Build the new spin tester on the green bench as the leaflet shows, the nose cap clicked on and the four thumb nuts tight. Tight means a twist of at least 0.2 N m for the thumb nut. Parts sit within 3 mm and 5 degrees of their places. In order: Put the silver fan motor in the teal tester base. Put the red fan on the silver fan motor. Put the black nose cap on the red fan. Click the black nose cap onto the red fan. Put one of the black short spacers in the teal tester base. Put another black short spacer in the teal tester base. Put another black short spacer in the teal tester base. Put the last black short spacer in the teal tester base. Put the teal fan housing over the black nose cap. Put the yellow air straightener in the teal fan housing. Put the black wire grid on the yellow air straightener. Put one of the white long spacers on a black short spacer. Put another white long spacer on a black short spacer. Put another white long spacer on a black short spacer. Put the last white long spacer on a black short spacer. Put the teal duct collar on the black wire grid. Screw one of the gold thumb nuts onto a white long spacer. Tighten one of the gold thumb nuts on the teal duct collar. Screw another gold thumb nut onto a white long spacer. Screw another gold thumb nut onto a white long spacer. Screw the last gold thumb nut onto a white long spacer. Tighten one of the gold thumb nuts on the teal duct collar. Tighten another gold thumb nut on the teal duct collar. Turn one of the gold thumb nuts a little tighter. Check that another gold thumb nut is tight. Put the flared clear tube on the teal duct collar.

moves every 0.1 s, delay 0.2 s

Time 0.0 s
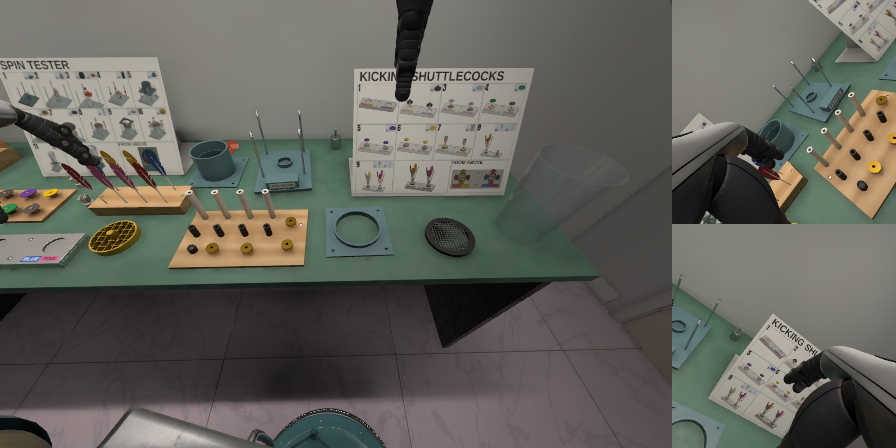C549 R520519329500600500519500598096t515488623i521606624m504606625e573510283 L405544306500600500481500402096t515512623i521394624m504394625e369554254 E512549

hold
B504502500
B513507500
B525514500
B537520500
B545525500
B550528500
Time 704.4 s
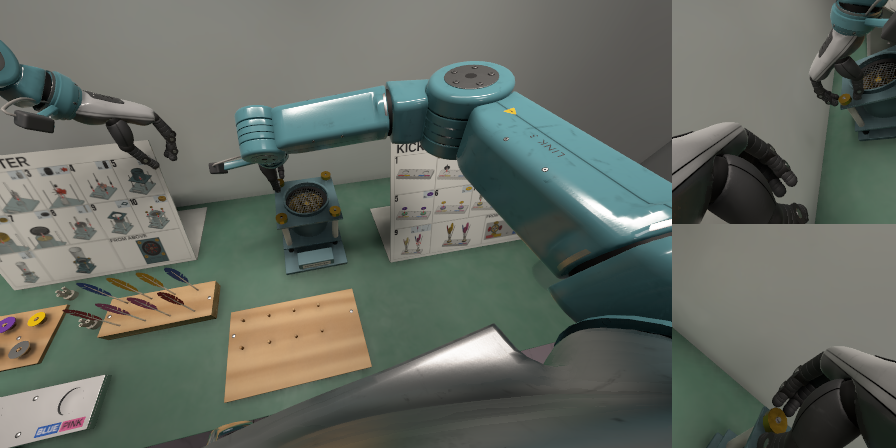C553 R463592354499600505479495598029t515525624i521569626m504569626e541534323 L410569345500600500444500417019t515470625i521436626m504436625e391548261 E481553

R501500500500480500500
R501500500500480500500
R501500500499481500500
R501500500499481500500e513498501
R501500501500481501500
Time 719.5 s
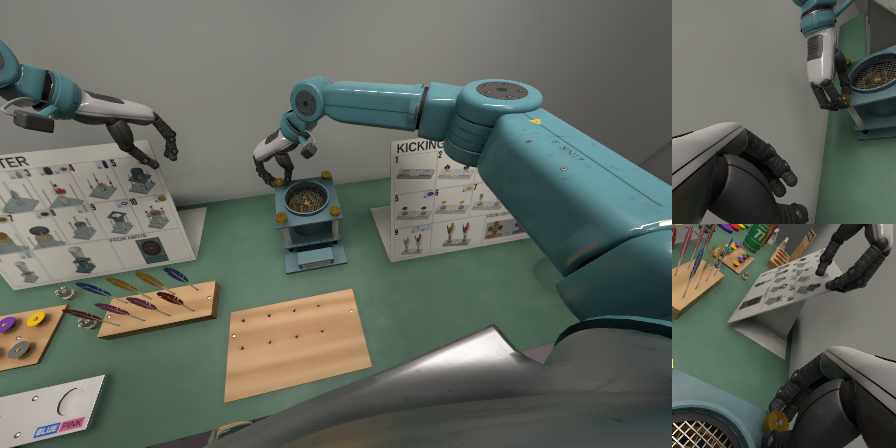C553 R463593355500600501401500510017t513529624i522560626m504562626e552539325 L410568345500600500444500417019t515470625i521436626m504436625e391548261 E481553

Rt508522493i499485494m500492496
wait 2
R500500500500506500500
R500500500500511500500
R500500500500513500500t509522493
R500500500500513500500
R500500500500513500500
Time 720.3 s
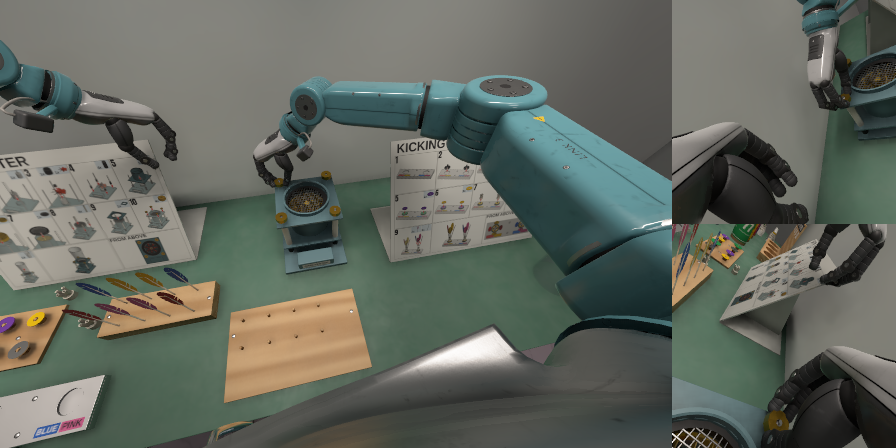C553 R463593355500600501402500520016t513529624i523559625m504561625e553538325 L410568345500600500444500417019t515470625i521436626m504436625e391548261 E481553

R500500500500512500500
R500500500500508500500
Rt510523493
hold
hold
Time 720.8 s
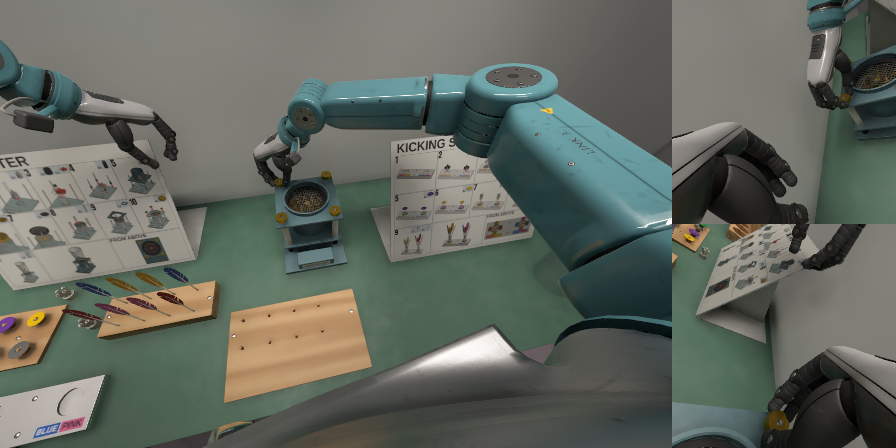C553 R463593355500600501407500537016t513529624i523558625m504561625e554535325 L410568345500600500444500417019t515470625i521436626m504436625e391548261 E481553

Rt510529488i497482492m500490495
Rt510530487i497481491m500489495
hold
hold
R500499501500506500500
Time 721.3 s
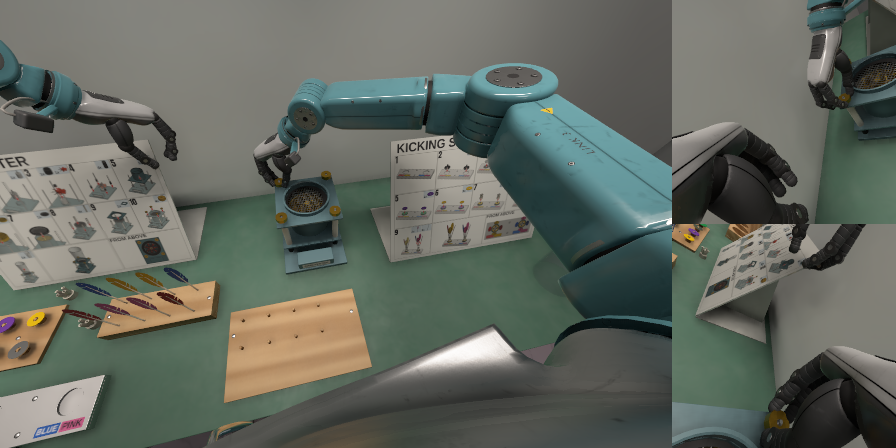C553 R463593355500600501407500537015t515530624i522559625m503561625e554535325 L410568345500600500444500417019t515470625i521436626m504436625e391548261 E481553

R500499501500511500500
R500499501500513500500e498490500
R501499501500513500500
R501499501500513500500
R501499501500513500500
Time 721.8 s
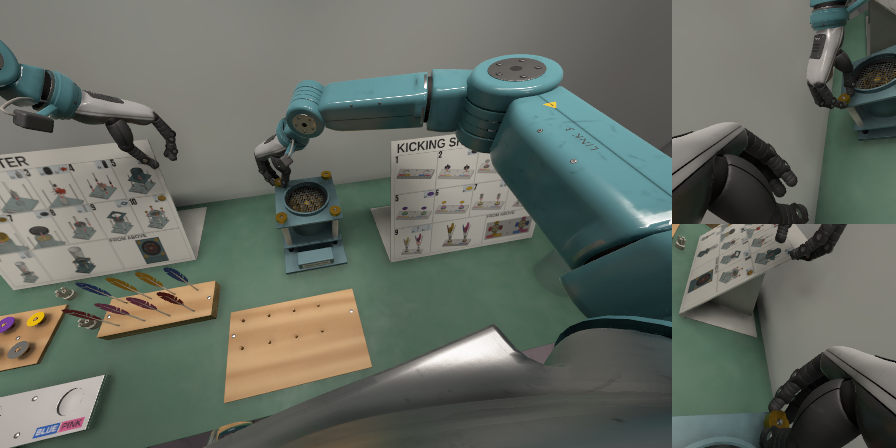C553 R463593355500600500413500550015t516530624i522559625m503561625e553532325 L410568344500600500444500417019t515470625i521436626m504436625e391548261 E481553

hold
hold
R501499501500501500500
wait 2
R501499502500507499500
R501499502500513499500
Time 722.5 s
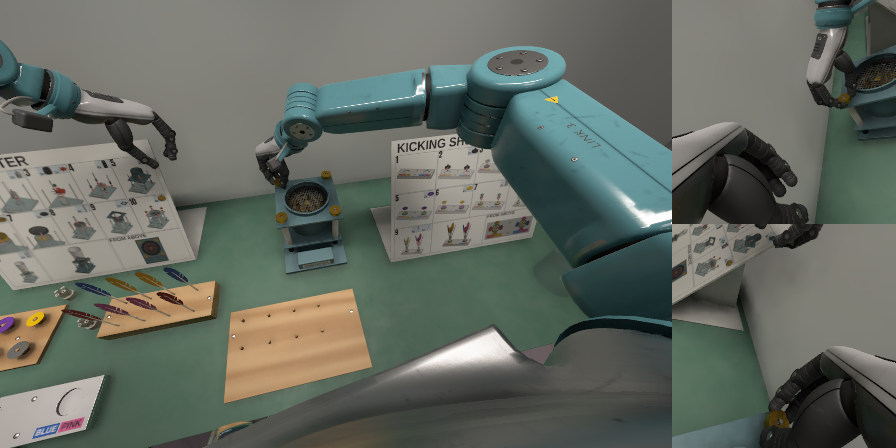C553 R463593355500600500421500561015t516530624i522559625m503561625e553531325 L410568344500600500444500417019t515470625i521436626m504436625e391548261 E481553

R501499502501515500500
R502499502501515500500
R502499502500515500500
R502499502500514500500i497479491
R502499501500510500500
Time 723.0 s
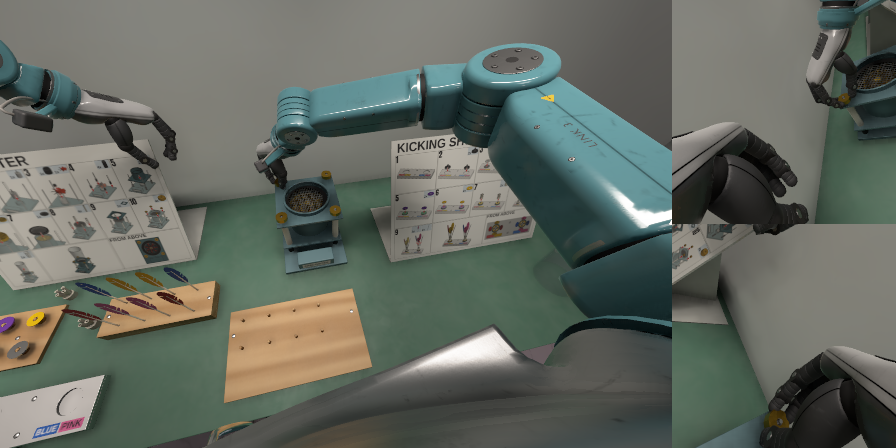C553 R463593355500600501433499574015t516530624i522559625m503561625e551530325 L410568344500600500444500417019t515470625i521436626m504436625e391548261 E481553

hold
Rt508530488i503479492
Rt505530488m502493497
R500500499t503530488i503477491
Rt501528489m501496498
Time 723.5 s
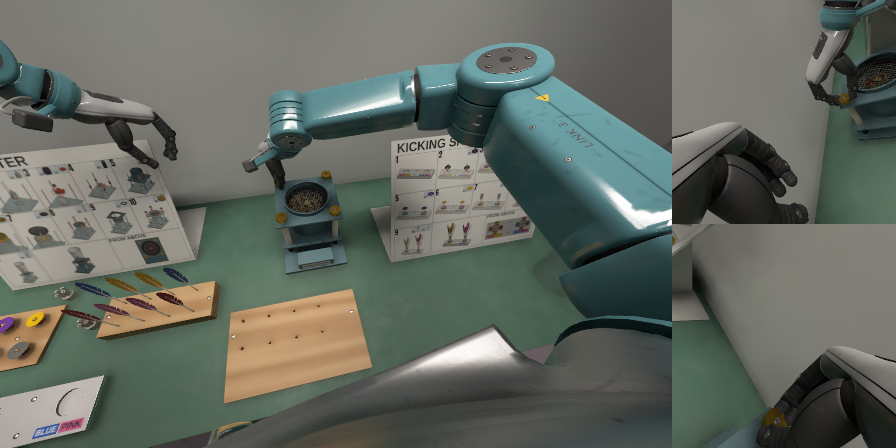C553 R463593356500600501444499583016t519529624i517562626m503558624e549530324 L410568344500600500444500417019t515470625i521436626m504436625e391548261 E481553

Rt500527490m500497499
hold
Rt499526491i496478491
Rt499525491
Ri498479491m500497499
Rt500518494i502484494m500499499
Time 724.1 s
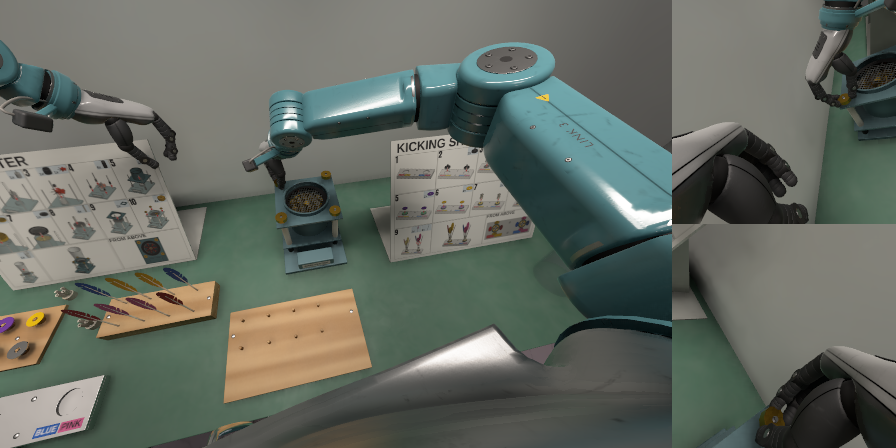C553 R464593356500600501445499583015t520529624i521562626m504557624e549530324 L410568344500600500444500417019t515470625i521436626m504436625e391548261 E481553

Rt500521493i503482494m500498499
R499500499500505500500t500523492i501480493m501497499e495496499
R499500499500511500500t500524491i500479492
R499500499500514499500
R499500499500514500500
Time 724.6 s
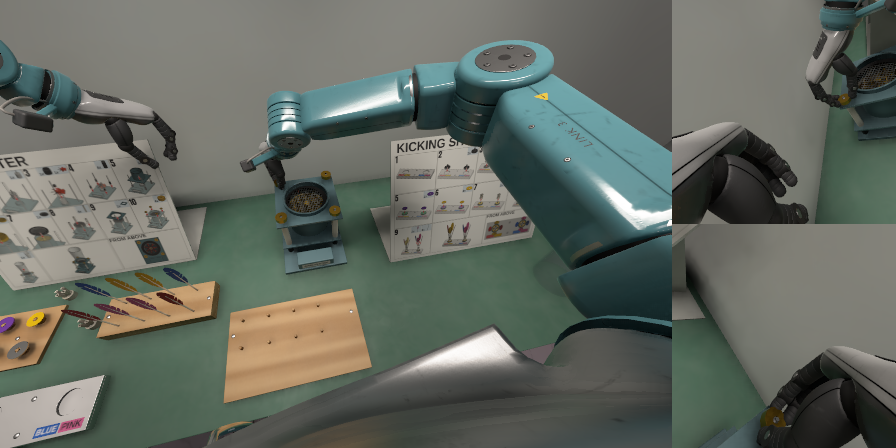C553 R464593356500600501449499586016t518529624i520562626m504559624e548530324 L410568344500600500444500417019t515470625i521436626m504436625e391548261 E481553

R498500499500514500500
R499500499499514500500
R499500499499509500500
hold
hold
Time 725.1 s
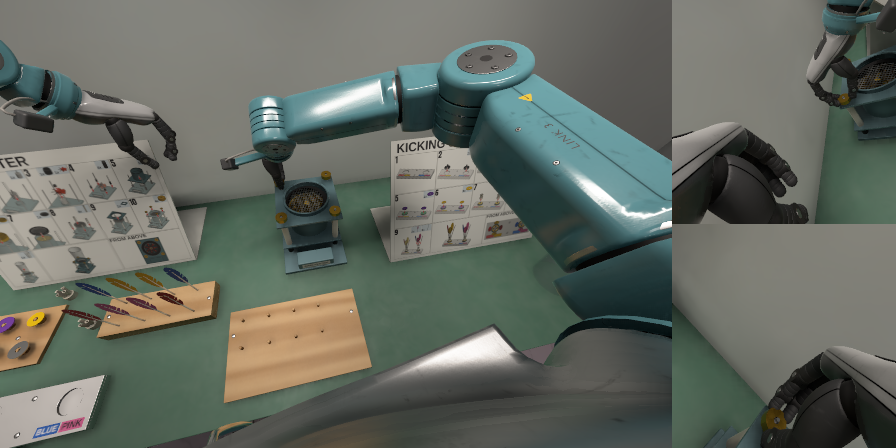C553 R464593356500600500471500596016t514529624i523561626m505560625e543529323 L410568344500600500444500417019t515470625i521436626m504436625e391548261 E481553

R499500499500507500500
R499500499500514500500
R498500499500516500500t507524492m500493498
R499500499500515500500e484498496
R499500499500510500500t511524492m500492497
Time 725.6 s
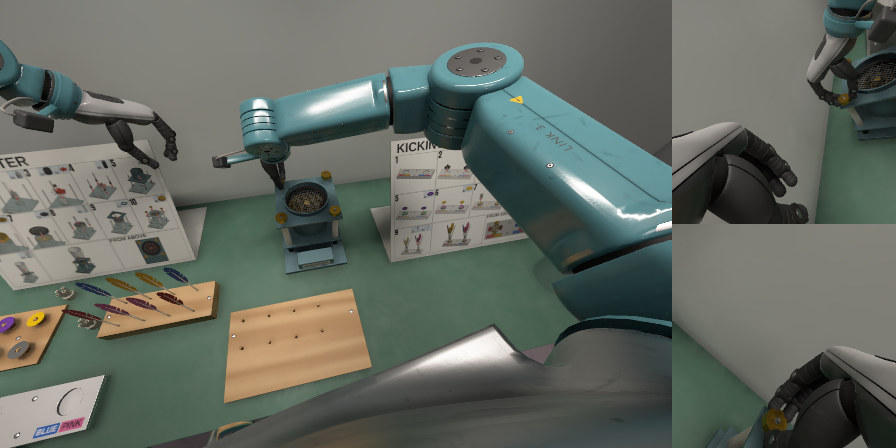C553 R463593356500600501484499599016t511530624i523560626m505561625e540530323 L410568345500600500444500417019t515470625i521436626m504436625e391548261 E481553

hold
hold
Rt511529489i497479491m500490496
Rt507534485i497476488m500487495
Rt505534484i497475487m500487494
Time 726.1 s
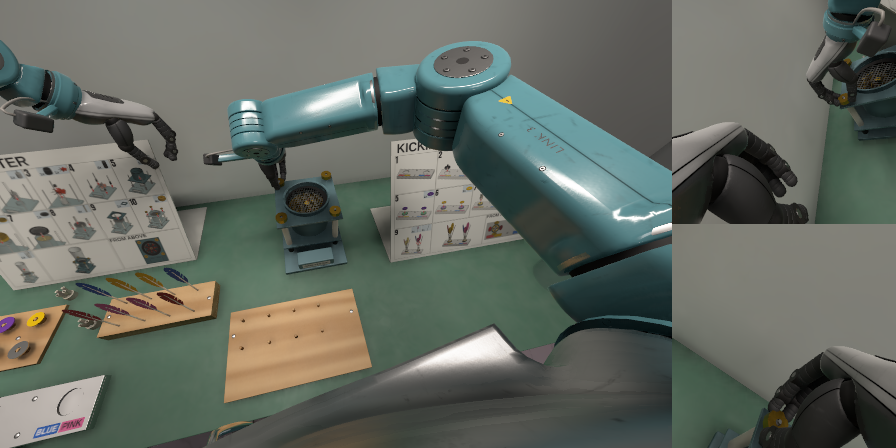C553 R463593356500600501496499600015t517530624i523559626m505562625e536529322 L410568345500600500444500417019t515470625i521436626m504436625e391548261 E481553

hold
Ri498475488
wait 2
R501500499499506500500
R501500500499511500500
R501500500500513499500
R501500499500513499500
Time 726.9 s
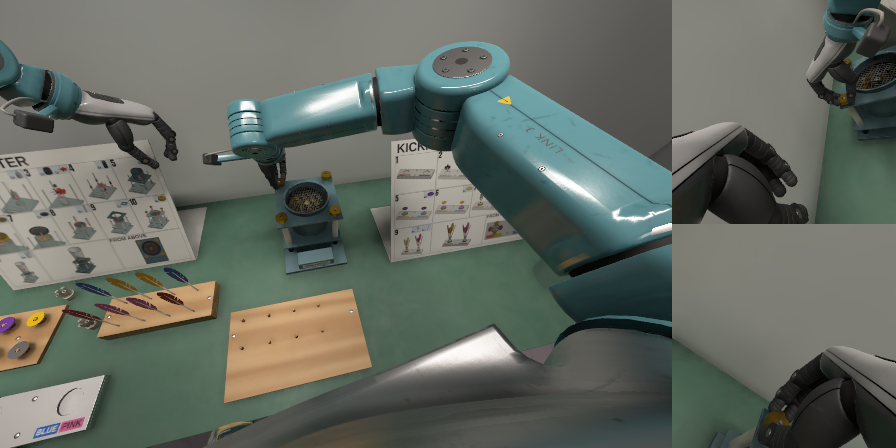C553 R463593356500600501496499600014t518531624i522559625m504562625e535529321 L410568345500600500444500417019t515470625i521436626m504436625e391548261 E481553

R501500499500513500500
R502500499500512500500i498476488m501484493
hold
hold
R503500499499502500500
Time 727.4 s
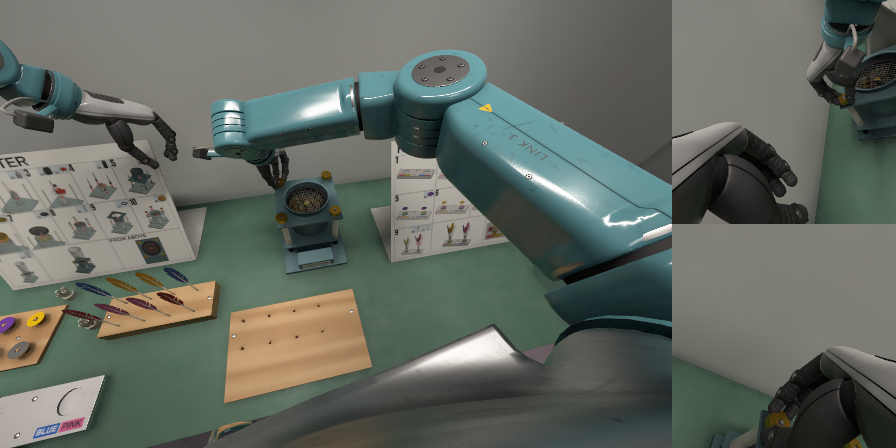C553 R462593356500600501519499598015t514531624i522558625m504563626e529531319 L410568344500600500444500417019t515470625i521436626m504436625e391548261 E481553

Ri499477489
hold
Rt505518494i499488495m500491497
Rt499500500i498500500m500499500
Rt499499500i498501500m500501500
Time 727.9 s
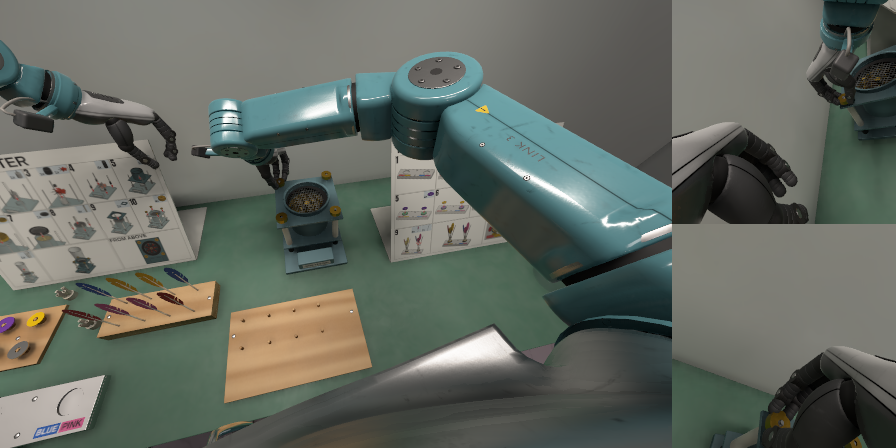C553 R463593356500600500522500598015t514531624i523558625m504563626e529531319 L410568345500600500444500417019t515470625i521436626m504436625e392548261 E481553

Rt500499500i498501500m500501500
Rt500498499i499501499m500502499
Ri499501499m500502499
Rt501495500i499508499m500506499
Rt502496501i500509500m500504500
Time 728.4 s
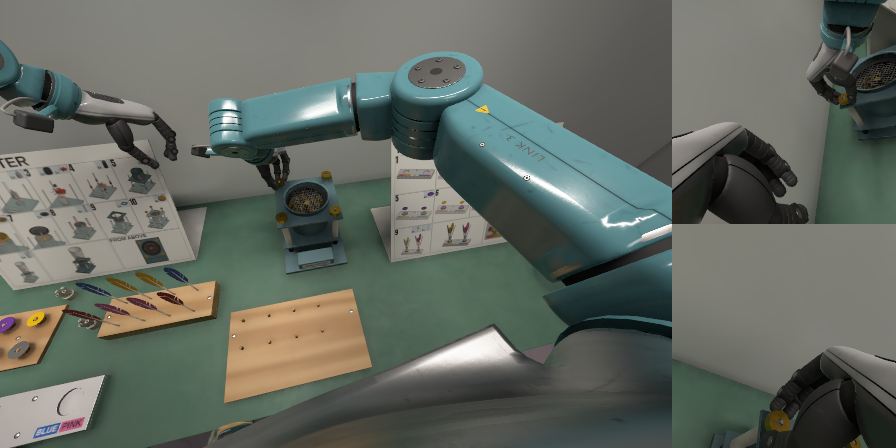C553 R463593356500600500522500598021t513528624i521562626m504566626e528531319 L410568345500600500444500417019t515470625i521436626m504436625e391548261 E481553

R501500500i500508500m500501500
Ri501502500
Rt501500500i500499500
Ri500498500
Rt500501500
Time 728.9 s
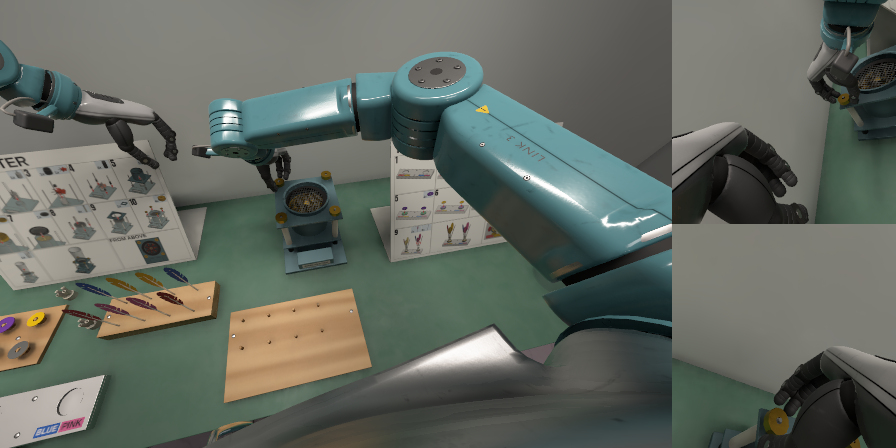C553 R463593355500600500522500597032t515524624i521571625m504570625e528531319 L410568345500600500444500417019t515470625i521436626m504436625e391548261 E481553

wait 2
R500494500500496500500
R500489500500492500500
R500486500500487500500
R501487500500484500500
R503492501500482500500e519490505
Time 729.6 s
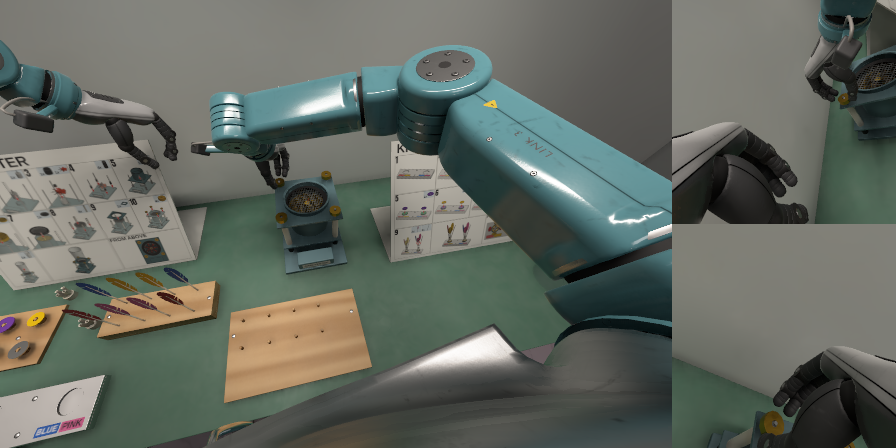C553 R463590355500600500515500599030t515524624i521570625m504569625e530530320 L410568345500600500444500417019t515470625i521436626m504436625e391548261 E481553

R505497501500482500500
R507499501500482500500
R509500501500482500500
R510500502500482500500
R511500502500482500500
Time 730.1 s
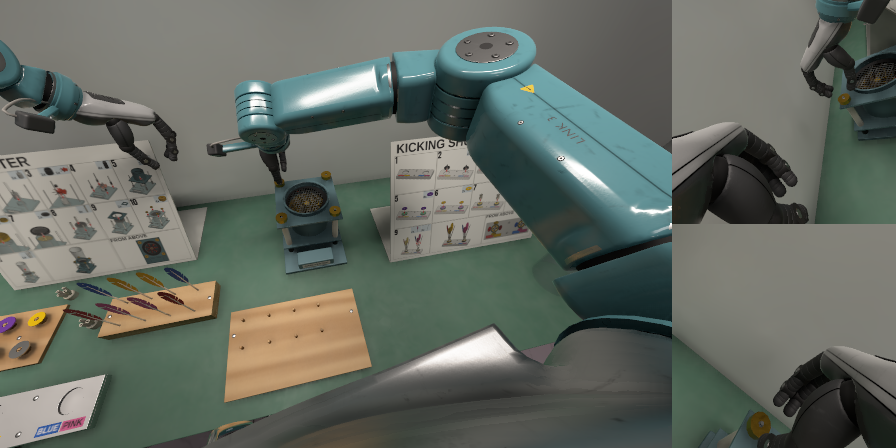C553 R465587356500600501482499598030t515525624i521570625m504569625e540526323 L410569345500600500444500417019t515470625i521436626m504436625e391548261 E481553

R512500502499482500500
R513500502499482500500
R514500503500482500500
R515501503500482500500e526499500
R515501503500482500500
